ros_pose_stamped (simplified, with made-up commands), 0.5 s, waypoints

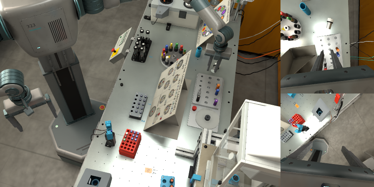R 494 -170 1304, 0 0 -100, 0 -100 0, 128. L 446 760 1064, 0 -1 -100, 67 74 -1, 29. Base. Camera 1128 -26 2254, -50 24 -83, 44 90 0
right_pose: {position: {x: 0.4936, y: -0.1700, z: 1.3041}, orientation: {x: 1.000, y: 0.000, z: -0.001, w: 0.001}}
right_gripper: {position: 0.1280}
left_pose: {position: {x: 0.4456, y: 0.7598, z: 1.0645}, orientation: {x: 0.362, y: 0.932, z: -0.006, w: 0.003}}
left_gripper: {position: 0.0294}
base: {forward: 0.0000, left: 0.0000, turn_left: 0.000}

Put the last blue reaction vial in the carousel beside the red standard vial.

right_pose: {position: {x: 0.4935, y: -0.1701, z: 1.3041}, orientation: {x: 1.000, y: 0.000, z: 0.000, w: 0.001}}
left_pose: {position: {x: 0.5364, y: 0.7655, z: 1.0019}, orientation: {x: 0.362, y: 0.932, z: -0.001, w: 0.005}}
